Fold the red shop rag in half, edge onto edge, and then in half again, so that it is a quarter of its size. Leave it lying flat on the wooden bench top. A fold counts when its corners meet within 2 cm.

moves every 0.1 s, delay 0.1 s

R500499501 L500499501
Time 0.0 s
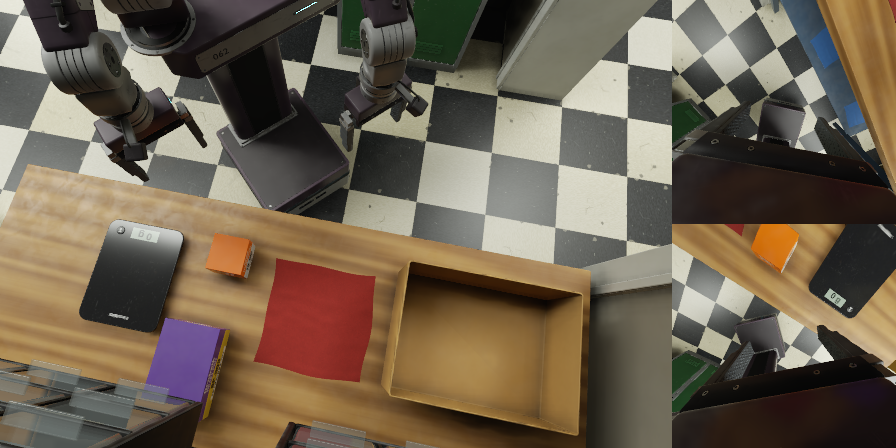C575 R427672330500600500417500444110e418566381 L520689353500600500416500445110e507583403

R507499496500494501500
R518500488499484502500
R530501479499474504500
R539503472499466505500
R544505469499461505500
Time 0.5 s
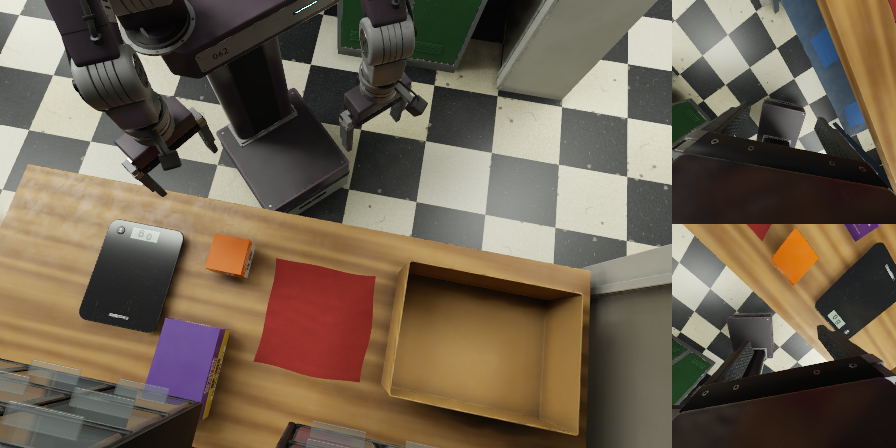C575 R433672325497600500431497428110e422568376 L520688353500600500416500445110e506583403

R545507468498460504500
R545510468498460504500
R545512468498459505500
R544514468498459505500
R544517467498460504500
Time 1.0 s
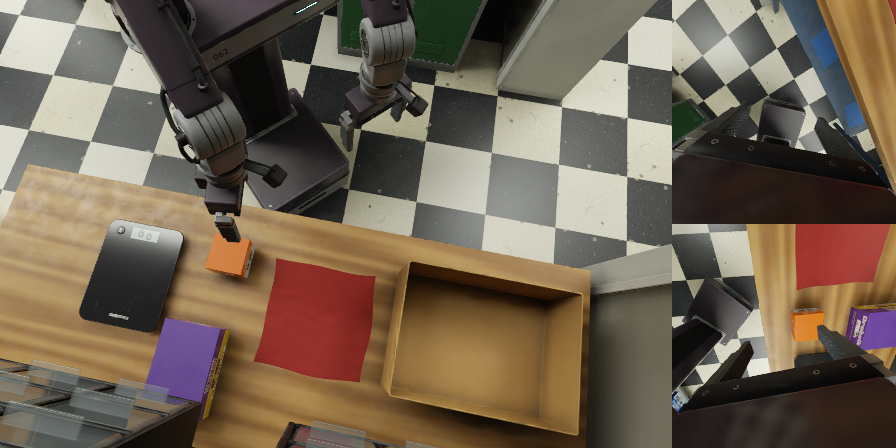C575 R459678306488599492504493400110e437578361 L520688353500600500416500445110e506583403

R543520468498460504500
R543522469497459504500
R541525470497459504500
R540528471497460504500
R537531473498461504500
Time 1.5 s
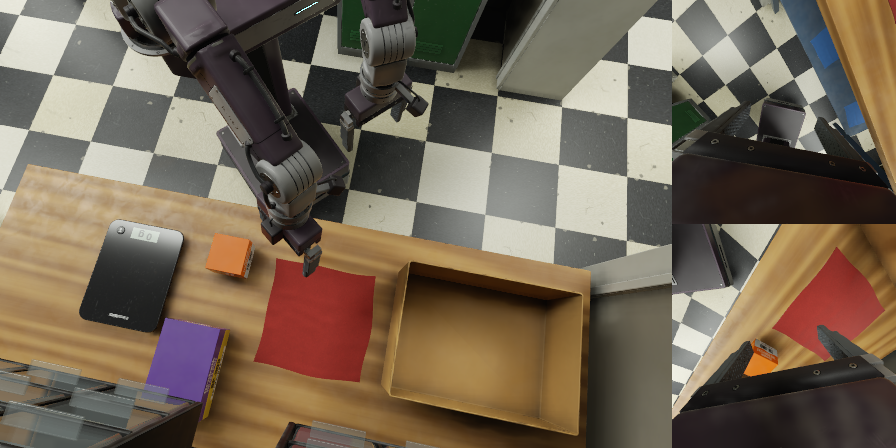C575 R479688291489598483565494424110e452596350 L520689353500600500416500445110e506583403

R533533476498463504500
R524531482498469503500
R516527488497475502500
R509518493498483501500
R503508498
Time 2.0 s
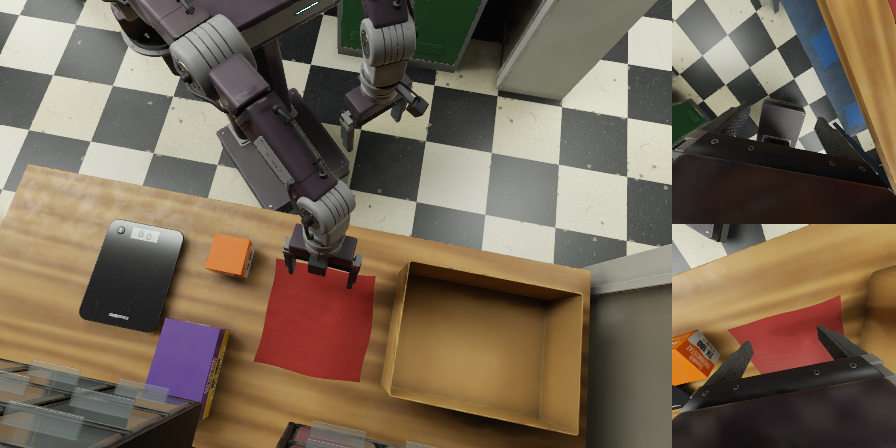C575 R495706280494597476598500478110e460619344 L520689352500600500416500445110e506583403

hold
R499499500
hold
hold
hold
hold
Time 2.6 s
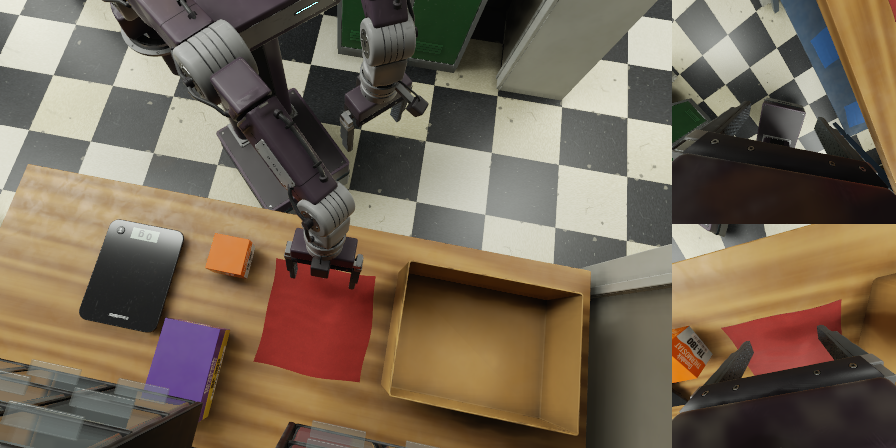C575 R495707279495597475598500482110e460621343 L520689353500600500416500445110e506583403

R499498502
R499498503
hold
hold
R500500501499500500500
R500509500
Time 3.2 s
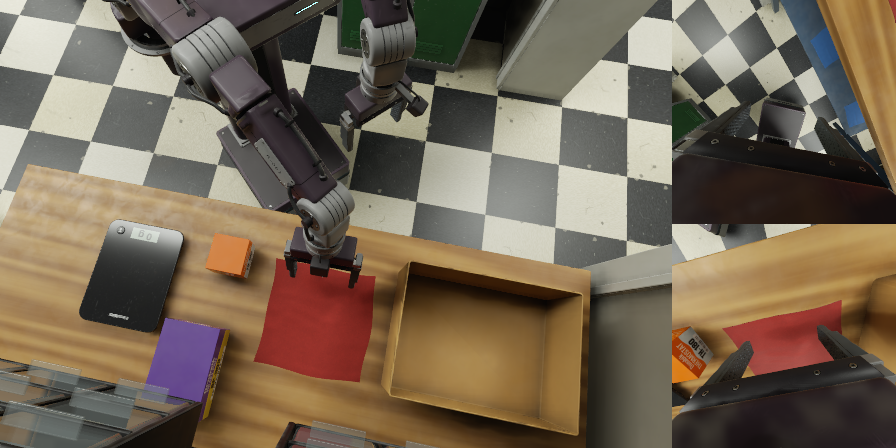C575 R495707279495597475598500482110e460620343 L520689353500600500416500445110e506583403

R501518500498499500500
R500520500
R500515501499500500500
R500509501
R500505502
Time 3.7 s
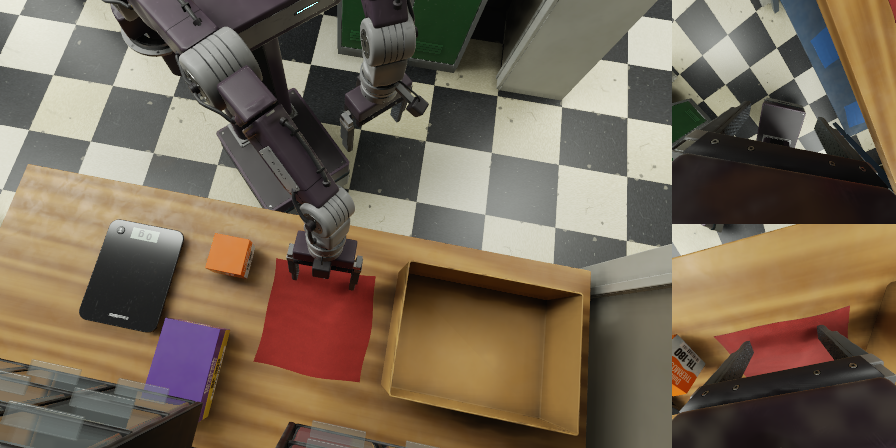C575 R496715279495596473598500482110e461625343 L520689353500600500416500445110e506583403

R498502507
R496502514
R494502523
R492502529
R492502532
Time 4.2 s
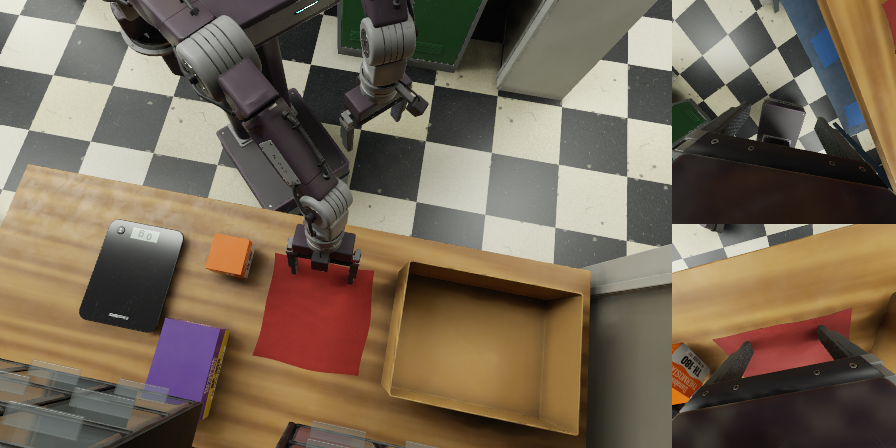C575 R495716284495596472598500482110e461619345 L520689353500600500416500445110e506583403

R492502532
R492502531
R492502529
R493502524
R495502518
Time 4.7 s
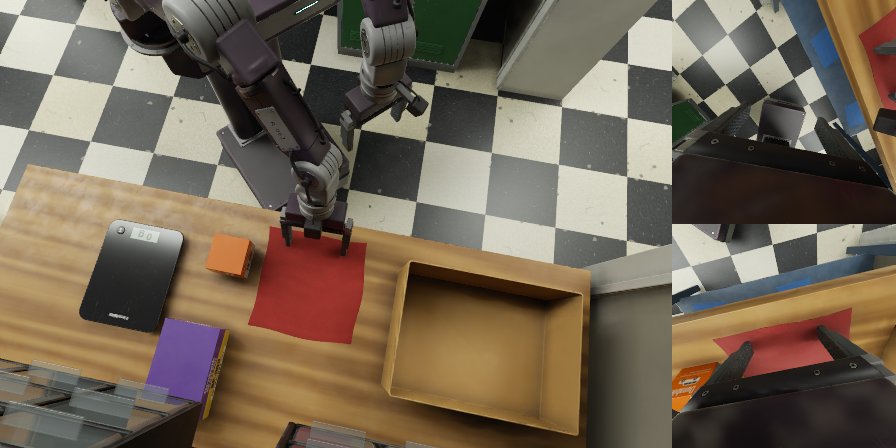C575 R491716299495596472598500482110e462606351 L520689353500600500416500445110e507583403

R497502511
hold
hold
hold
R499493501
R499485500500500500490
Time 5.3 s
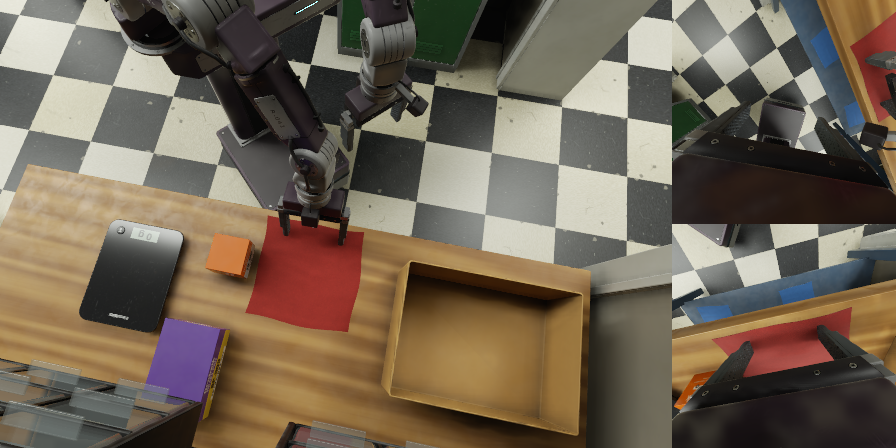C575 R490716303495596473598500482110e462604353 L520689353500600500416500445110e506583403

R498481494499500500486
R496482487498500500462 L498499499499501500483
R495484477497500500500 L491500489498505500500
R494486469497500501476 L484501476496510499460
R493489465496500501500 L476502462494515498460
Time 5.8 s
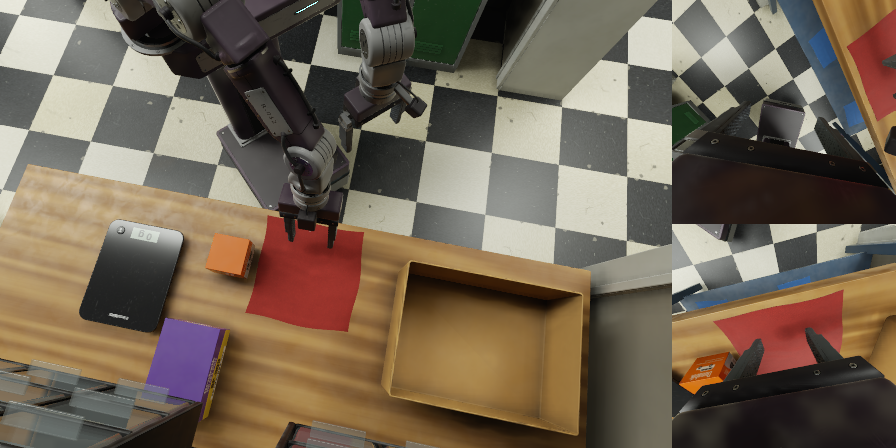C575 R489707298495595470598500482072e459600353 L519689351500600499415499448109e506584402

R492491463495501501478 L470504453493519498460
R492493463495501501500 L468506450492521499468
R493495463496500501500 L468509451492521499486
R494498464495500501500 L469513452491521499500
R494500464495500500500 L469517453491521499500
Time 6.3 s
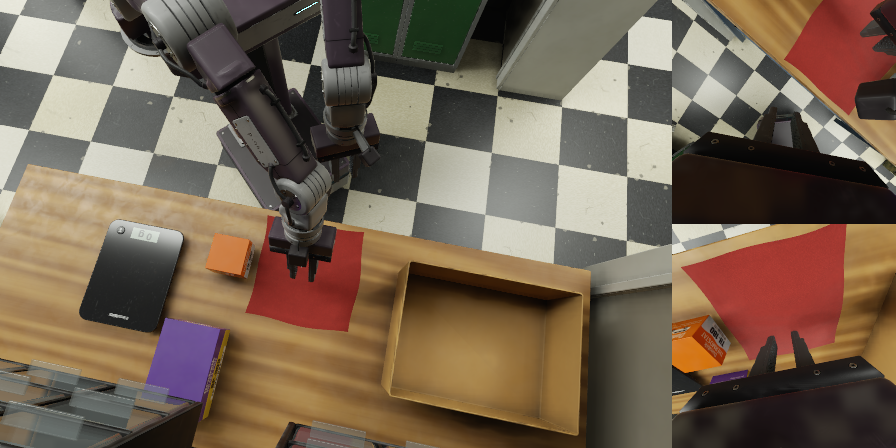C575 R485704278493593465598500481026e456607346 L504692327501599488402498478026e499594392

R494501466495500500500 L472521457491520499500
R494503469496500501500 L477525464492518499500
R496506476496500501500 L484526476493515500500
R497507483 L491524486494512500500
R499503492 L497514495
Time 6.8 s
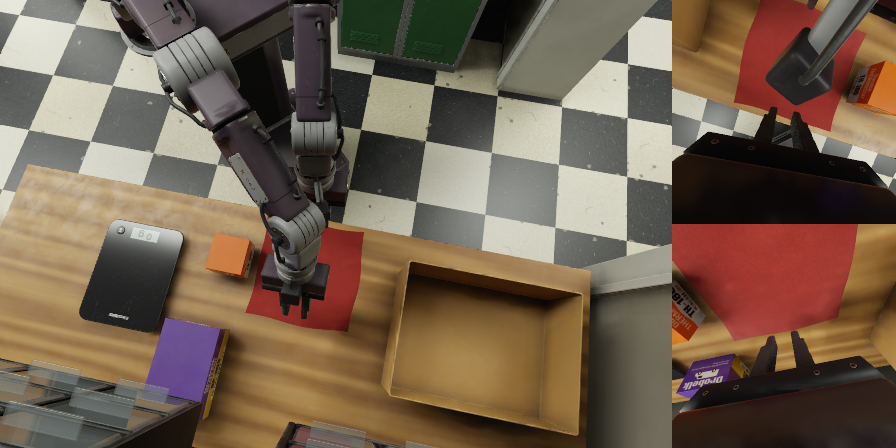C575 R482706261492591459598500481026e454621339 L491703307496597476401499512026e494612382

L499504499498502500500
R500498501
hold
R500499501499500500500
hold
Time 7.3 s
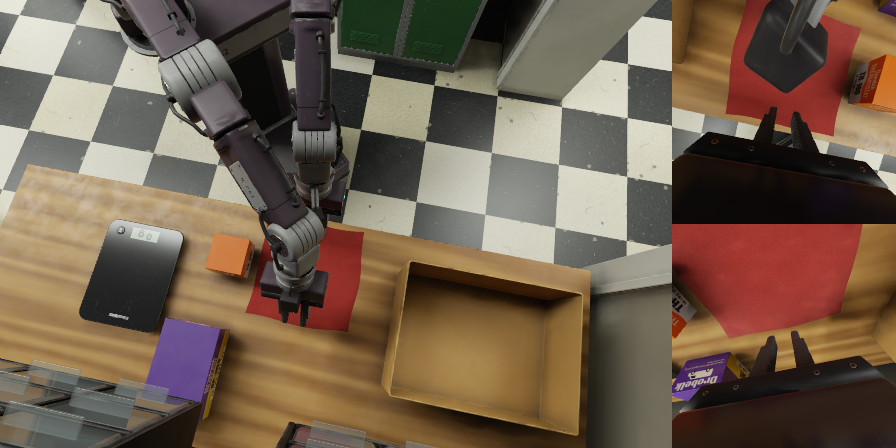C575 R481707258492590458598500481026e454624338 L490707305495596473402500518026e493614381

hold
hold
hold
R501499503 L500498503
hold
L501499503
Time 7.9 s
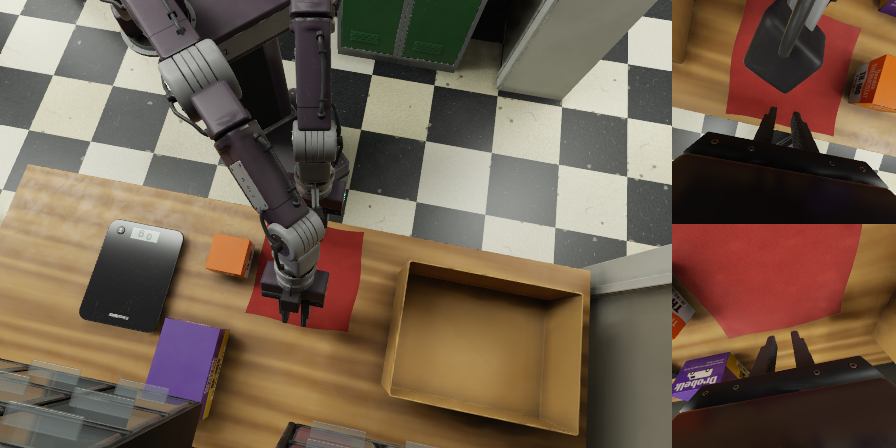C575 R482707258492590457598500481026e454624338 L490707305495596473402500518026e494614381

hold
hold
hold
R501508502500499500500 L500508501
R501518502 L501518502500499500500
R501519502 L501520502
